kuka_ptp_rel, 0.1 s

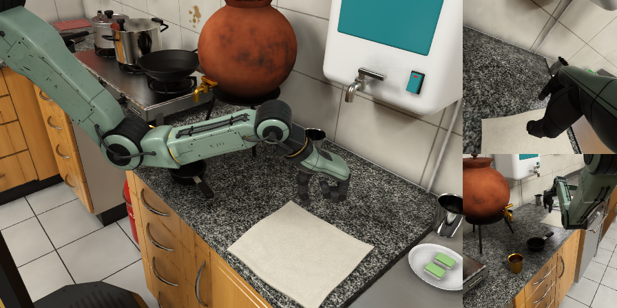R joints 52 33 79 11 -75 -17, 561 -519 80, 4 -3 -100, 82 -57 5, 34, tips 20 18 149, 20 91 150, 8 53 90, -13 48 80. Torso joints 663. Camera -60 -937 679, 53 65 -55, 77 -63 0

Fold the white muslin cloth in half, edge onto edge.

PTP_REL {A1 -0.36, A2 0.48, A3 -1.19, A4 -2.81, A5 1.45, A6 3.95}
GRIP(24.5)
SET_thumb({thumb_x 0.0, thumb_y 2.5, thumb_z 0.0})
